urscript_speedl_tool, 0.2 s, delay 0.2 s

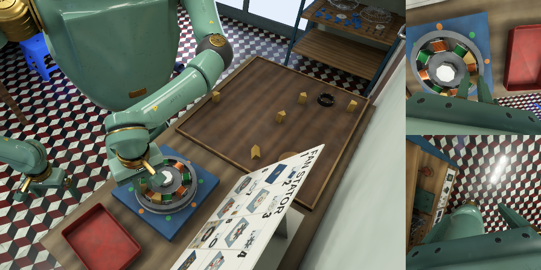R -467 804 442, 0 100 0, -100 0 1, 108. L -141 600 353, 0 100 0, -86 0 -51, 18. Base. Camera 1491, 1 75 66, 100 -1 0

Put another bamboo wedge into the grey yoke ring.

speedl(in_tool([0.000, 0.000, 0.000, 0.00, 0.00, 0.00]), a=5) # right
rq_move(5) # right
speedl(in_tool([0.002, 0.001, 0.000, 0.00, 0.00, 0.00]), a=5) # left
rq_move(179) # left
set_base([0.000, 0.000, 0.00])
